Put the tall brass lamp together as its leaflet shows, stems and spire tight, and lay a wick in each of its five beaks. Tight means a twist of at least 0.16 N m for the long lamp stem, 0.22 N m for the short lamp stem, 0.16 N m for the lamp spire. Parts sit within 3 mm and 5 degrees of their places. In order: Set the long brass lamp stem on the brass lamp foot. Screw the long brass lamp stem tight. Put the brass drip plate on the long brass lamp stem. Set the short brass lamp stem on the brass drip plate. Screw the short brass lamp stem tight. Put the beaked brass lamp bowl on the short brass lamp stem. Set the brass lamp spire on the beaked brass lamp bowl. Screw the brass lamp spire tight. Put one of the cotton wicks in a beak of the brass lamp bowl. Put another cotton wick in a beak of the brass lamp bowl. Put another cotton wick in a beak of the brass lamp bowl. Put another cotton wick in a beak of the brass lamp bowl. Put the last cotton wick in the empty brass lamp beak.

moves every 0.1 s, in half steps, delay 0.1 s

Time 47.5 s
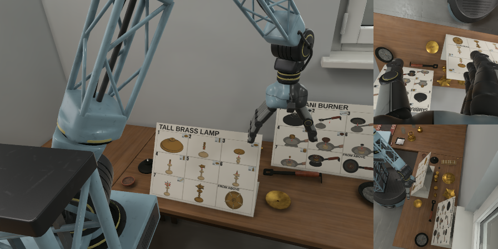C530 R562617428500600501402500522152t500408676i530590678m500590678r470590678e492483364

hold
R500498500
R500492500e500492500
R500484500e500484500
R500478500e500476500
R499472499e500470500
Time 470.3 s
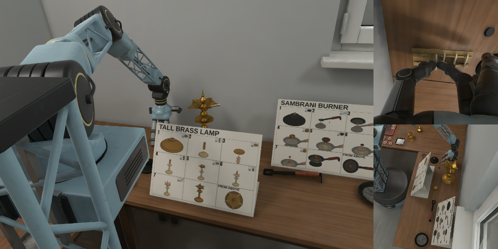C530 R454687550498600494484494402000t500489675i530610668m500512677r470610668e424538476

hold
hold
Rm500498500
hold
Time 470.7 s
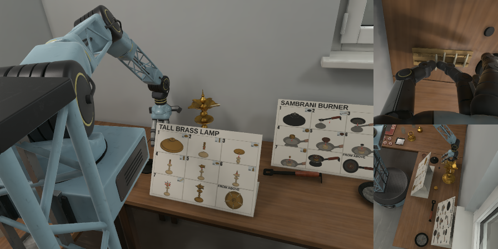C530 R454687550498600494484494402000t500489675i530610668m500511677r470610668e424538476

hold
Rt500501500m500498499
hold
hold
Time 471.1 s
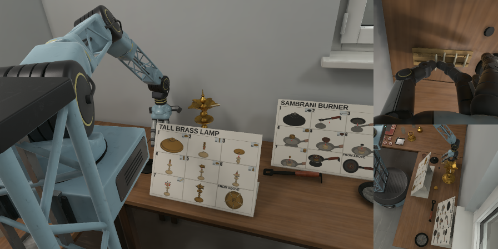C530 R454687550498600494484494402000t500489675i530610668m500510677r470610668e424538476

hold
hold
hold
R501502501
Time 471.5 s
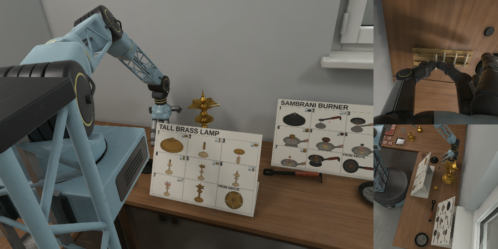C530 R454687550498600494484494402000t500489675i530610668m500510677r470610668e424538476

R500502503500502500500
R501504504
R501506507
R503510508501502499500
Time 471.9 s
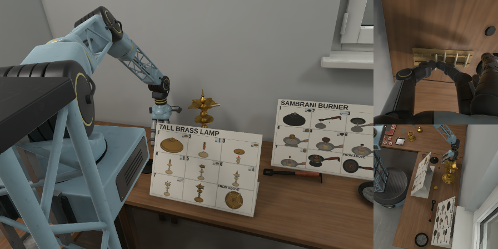C530 R454688551498600494483494402000t500489675i530610668m500510677r470610668e424539476

R501510507
R500510506
R501510504
R503512503500502500500
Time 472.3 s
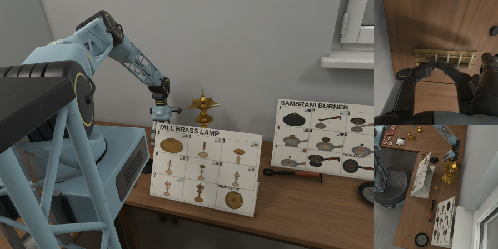C530 R454690552499600495482495402000t500489675i530610668m500510677r470610668e424542476

R501510501
R500508500
R499506499
hold
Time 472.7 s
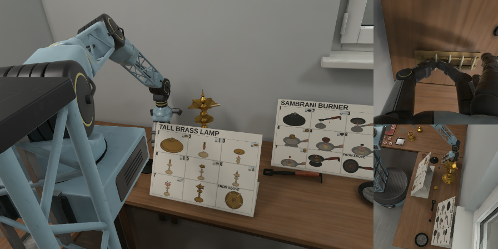C530 R454692553499600495481495402000t500489675i530610668m500510677r470610668e425545476

hold
R500502500
hold
hold
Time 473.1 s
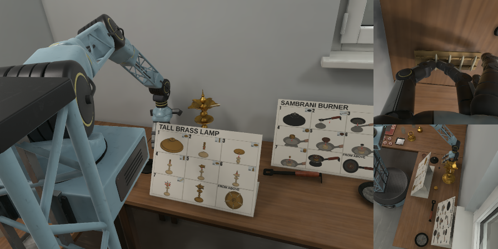C530 R454692553499600495481495402000t500489675i530610668m500510677r470610668e425545476

hold
hold
Rt500499500m500501500
hold
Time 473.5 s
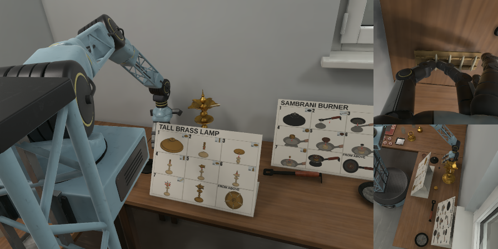C530 R454692553499600495481495402000t500489675i530610668m500510677r470610668e425545476

Rt500498500m500501500
Rt500498500m500502500
Rt500496500m500504500
R500500500t500496500m500505500
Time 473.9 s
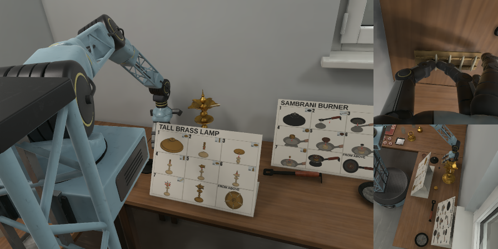C530 R454692553499600495481495402000t500488675i530610668m500511676r470610668e425545476

Rt500496500i500502499m500503500r500502499
Rt500497501i500508495m500501501r500508495
Ri500510492r500511492
Rt500498500i500509493m500501501r500509493
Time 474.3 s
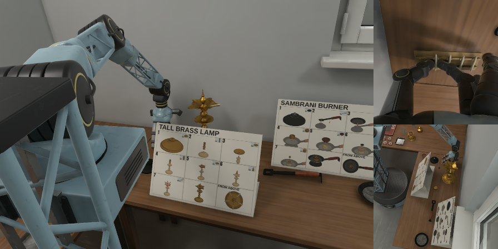C530 R454692553499600495481495402008t500484675i530614666m500515677r470613666e425545476

Rt500499500i500507494r500507494
Rt500499500
hold
Ri500501499
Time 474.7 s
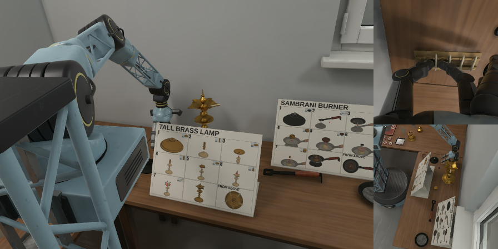C530 R454692553499600495481495402010t500482676i530623658m500516678r470623658e425545476

Rr500501499
R501500499
R501502499
R501504499
hold
R500502497
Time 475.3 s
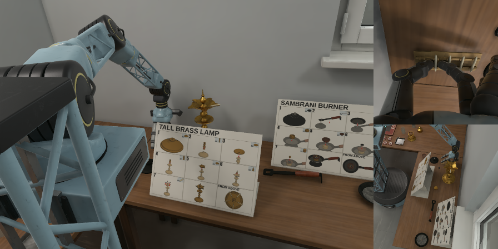C530 R454693552499600495481495402010t500482676i530624657m500516678r470624657e425546476

hold
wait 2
Rt500503500m500498500
Rt500504500m500496500
Rt500504500
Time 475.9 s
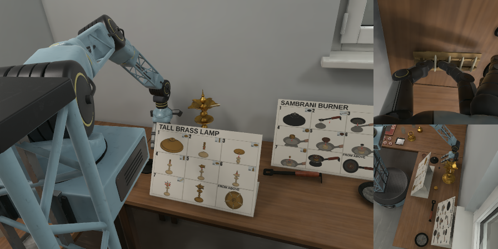C530 R454693552499600495481495402010t500483676i530624657m500515678r470624657e425545476

Rt500504500m500496500
Rt500504500m500496500
Rt500501500m500499500
Rt500503499i500498502m500496498r500497503
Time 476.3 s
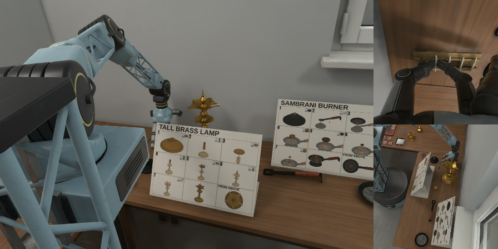C530 R454693552499600495481495402002t500486676i530624657m500512678r470624657e425545476

Rt500503498i500494505m500495497r500494505
Rt500504498i500493506m500494498r500493506
Ri500492506r500492506
Ri500492506r500492506
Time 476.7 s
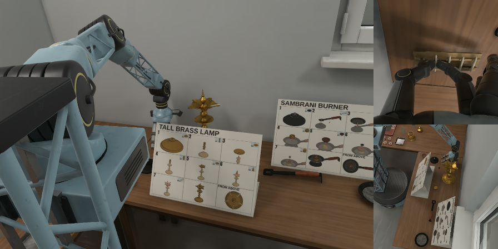C530 R454693552499600495481495402001t500487676i530618662m500511677r470618662e425545476

Ri500492506r500492506
Ri500492505r500492505
hold
Ri500496502r500496502
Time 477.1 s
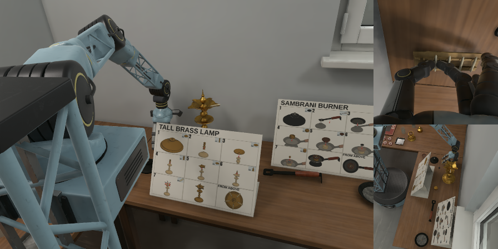C530 R454693552499600495481495402001t500487676i530608669m500511678r470608669e425545476

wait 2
R500498500
R501496501
R501490501503500500500
R500486500
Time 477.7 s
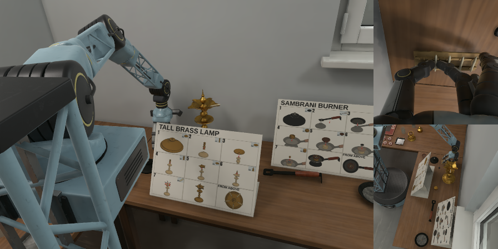C530 R454693552499600495481495402001t500487676i530606670m500511678r470606670e425545476

R500484500503500500500
R500484500503500500500
R500480500503500500500
R500480500503500500500
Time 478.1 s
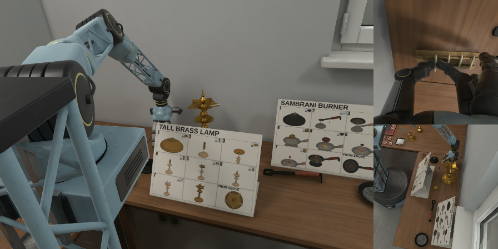C530 R454689553499600498481497402001t500487676i530606670m500511678r470606670e424541476

R500484497504500499500
R500486497
R500492497
R500494500
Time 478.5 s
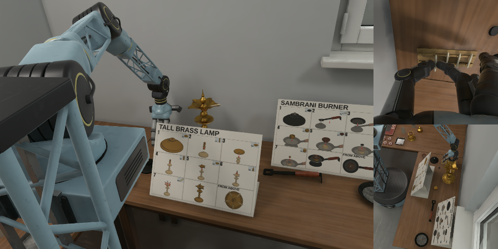C530 R454686552500600500481500402001t500487676i530606670m500511678r470606670e423536476

hold
hold
hold
hold
R500494500
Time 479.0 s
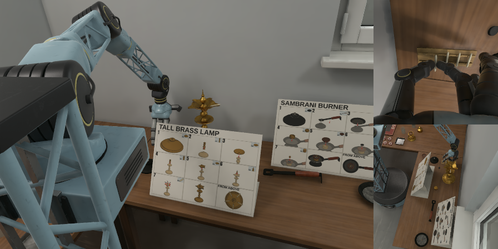C530 R454686552500600500481499402001t500487676i530606670m500511678r470606670e423536476

R500484500
R503470500
R504458501500502500500
R506442500500504500500
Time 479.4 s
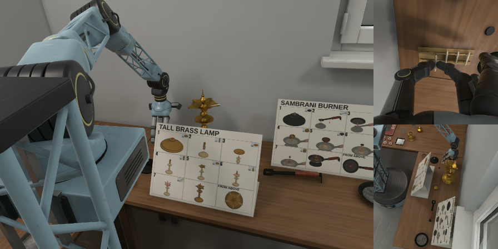C530 R455681552500600500481500402001t500487676i530606670m500511678r470606670e423533475

R506430500500504500500
R507418499500504500500
R508412500500504500500
R507410501500504500500
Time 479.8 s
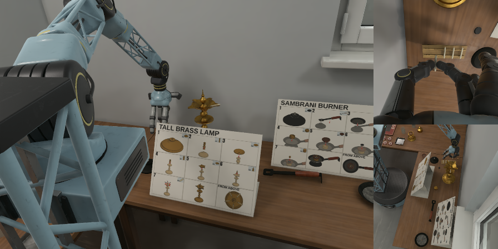C530 R456666552500600501478501402001t500487676i530606670m500511678r470606670e421521473

R506412500499504501500
R511412500499508501500
R521412498500512503500
R534414494501520504500
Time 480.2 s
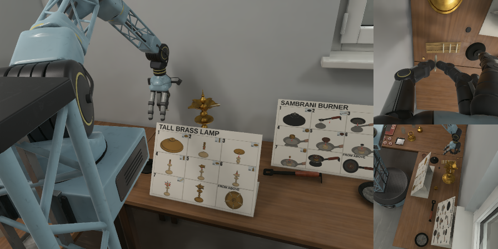C530 R458647552499600501473501404001t500487676i530606670m500511678r470606670e421507470

R544418493501526507500e504456484
R548422494501528507500
R547426496503530508500
R554432494504530510500e525464486
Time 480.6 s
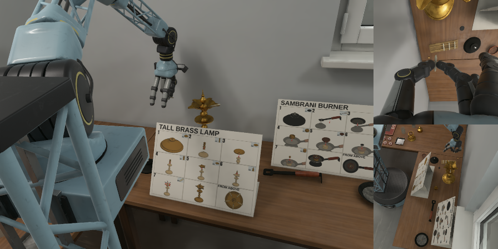C530 R466630551495600504456501410001t500487676i530606670m500511678r470606670e422497466

R562440491504530510500e516478490
R568460488506530508500e518488496
R576478485507532510500e528494500
R583494481507530510500
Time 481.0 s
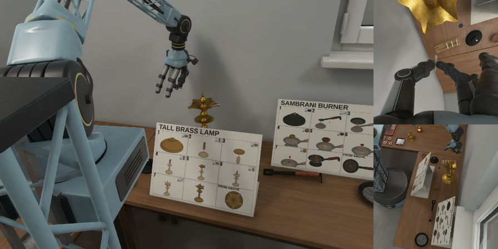C530 R479619549489599510436501423001t500487676i530606670m500511678r470606670e427491464

R581504481507526510500e545502503
R562518483506520506500
R541534484504512504500
R523542489503506500500
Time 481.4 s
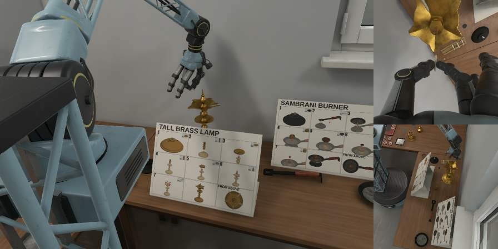C530 R494621546486598516424500435001t500487676i530606670m500511678r470606670e435491465

R514542491
R503532494500500500500
R500520497
R501508499
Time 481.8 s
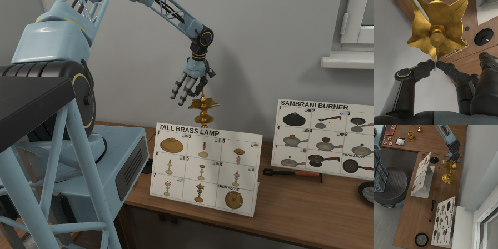C530 R497629544486597517423500436001t500487676i530606670m500511678r470606670e439495466

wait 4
R500500500
hold
R499502501
R499504501
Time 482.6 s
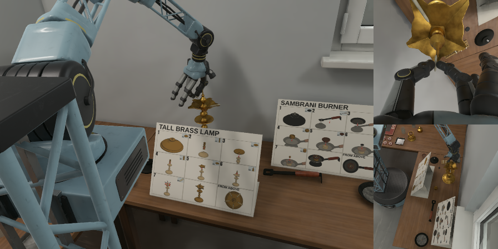C530 R497630544486597517423500436001t500487676i530606670m500511678r470606670e439495466

R497506500
R499508499
R499508499
R500508500
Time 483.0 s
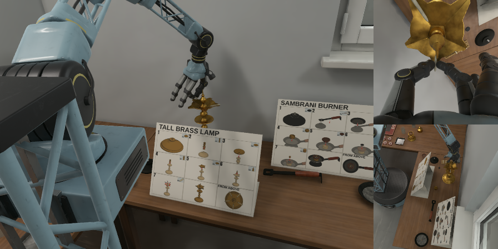C530 R497631544486597517423500436001t500487676i530606670m500511678r470606670e439496467

R499506501
R500504500
R500502500
hold
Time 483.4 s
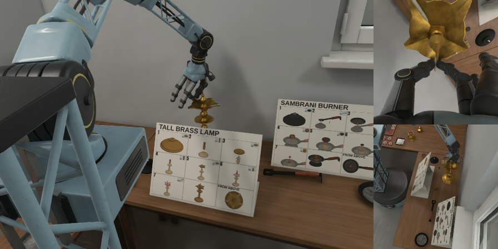C530 R497632544486597517423500436001t500487676i530606670m500511678r470606670e439497467

hold
hold
R501502499
R503502497
hold
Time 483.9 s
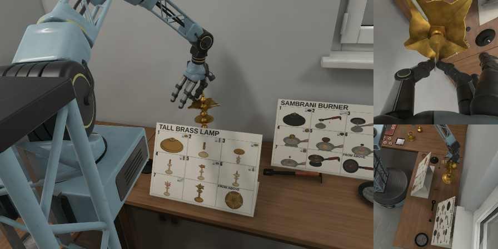C530 R497632544486597517423500436001t500487676i530606670m500511678r470606670e439497467

hold
hold
Rt500502499m500498499
Rt500501500m500501500
Rt500499500
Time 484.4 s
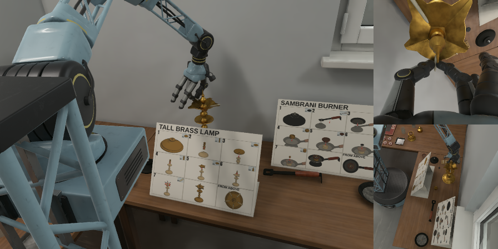C530 R497633544486597517423500436001t500486676i530606670m500511678r470606670e439497467

hold
Rt500498500m500501500
hold
Rt500498500m500502500
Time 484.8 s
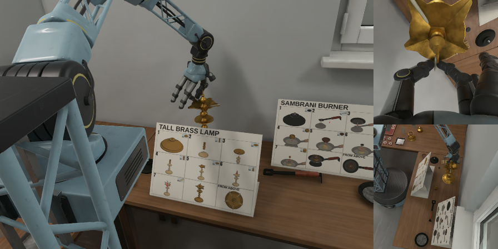C530 R497633544486597517423500436004t500485676i530606670m500512678r470606670e439497467

Ri500508495m500502500r500508495
Ri500512492r500512492
Ri500513491r500513491
Ri500510492m500501500r500510492
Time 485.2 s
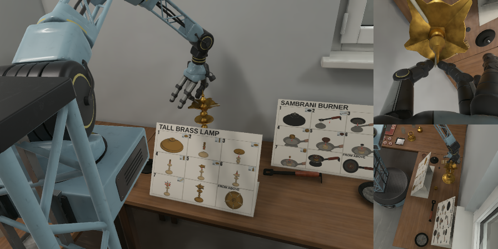C530 R497632544486597517423500436008t500483676i530615665m500514678r470615665e439497467

Ri500507494r500507494
hold
Ri500503498r500503498
hold
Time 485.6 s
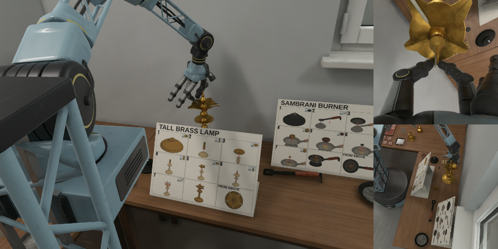C530 R497632544486597517423500436009t500483676i530623658m500515678r470623658e439497467

hold
R499498501
R497496503
R496492507
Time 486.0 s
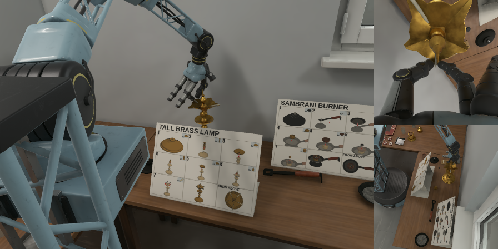C530 R497632544486597517423500436009t500483676i530625657m500515678r470625657e439497467

R494492511
R494492517
R493496521
R494496525e483524509
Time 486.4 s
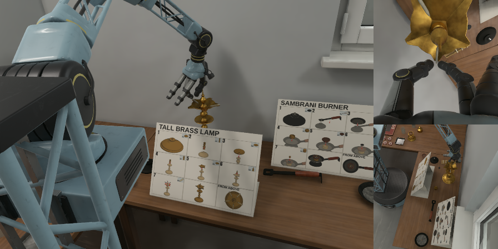C530 R496631547486597517423500437009t500483676i530625657m500515678r470625657e439497467

R494496525e470534513
R493496524e465538513
R493498521e466540514
R494508517
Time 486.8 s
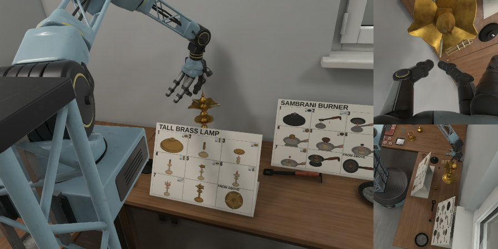C530 R494630552486598517423500437009t500483676i530625657m500515678r470625657e434504470

R494518511e489526509
R500522503
R501518499
R503510497
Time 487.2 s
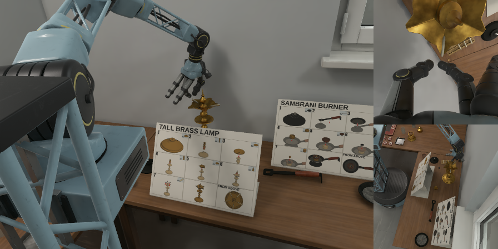C530 R493633554486598517423500436009t500483676i530625657m500515678r470625657e431510472

R504506496
R503504497
hold
hold
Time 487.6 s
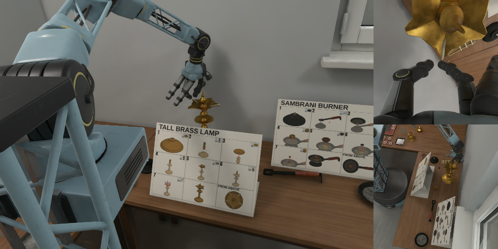C530 R494635554486597517423500436009t500483676i530625657m500515678r470625657e431510472

hold
R499500499
R500500497
R501500496
R503500497
hold
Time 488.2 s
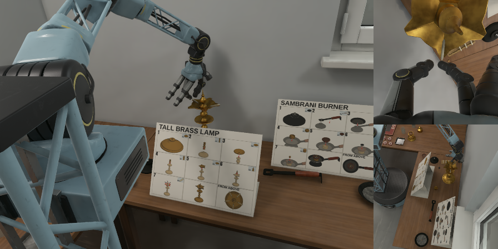C530 R494635553486597517423500436009t500483676i530625657m500515678r470625657e431510472

R501500499
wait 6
R501500499
hold
hold
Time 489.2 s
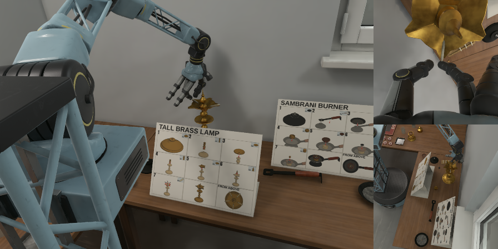C530 R494635553486597517423500436009t500483676i530625657m500515678r470625657e431510472

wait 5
R501500499
R503502497
hold
hold
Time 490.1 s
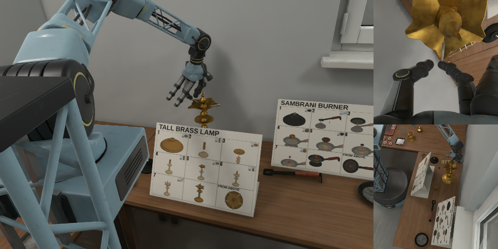C530 R495635553486597517423500436009t500483676i530625657m500515678r470625657e432510472

hold
hold
hold
R496496504t500498500m500502500
R490492507
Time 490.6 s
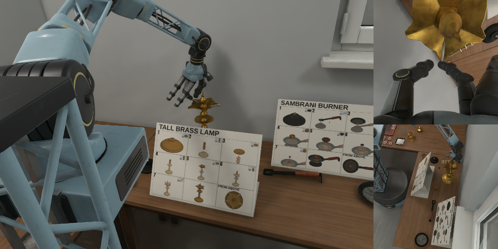C530 R495635553486597517423500437009t500483676i530625657m500515678r470625657e432510472

R482488513500498500500m500501500
R473484516499494499500e479502499
R459480510496486496500
R445478502494478494500
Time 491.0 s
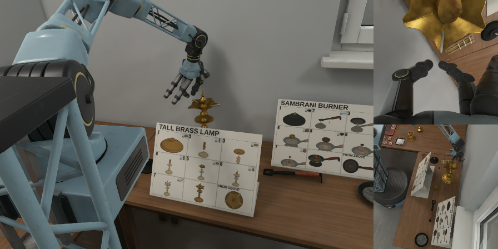C530 R490633555486598516425500434012t500481676i530625657m500516678r470625657e429510471

R434474499494472494500
R429478498493470493500
R429496492491470492500
R431518485491468492500e442510493
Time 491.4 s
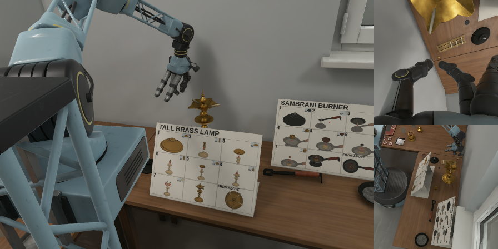C530 R476628555488599509440500420012t500481676i530625657m500516678r470625657e420507470

R436530479491468492500
R436536476493470490500
R438536478493470490500
R439538479491470492500
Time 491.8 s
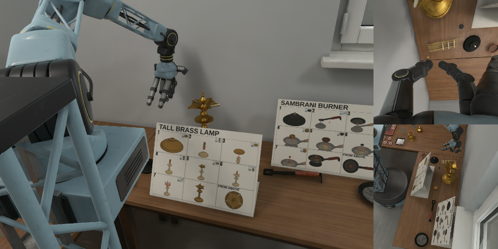C530 R463635550494600502460499409012t500481676i530625657m500516678r470625657e408508468

R449548480493474493500
R465560482494482494500
R482574485496488499500
R493582487497492500500e499552513
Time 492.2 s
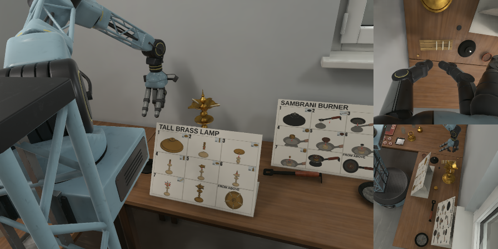C530 R453646546499600496476496403012t500481676i530625657m500516678r470625657e400513467

R500588489499494501500
R497588489500494500500
R499588493500496500500
R500588497
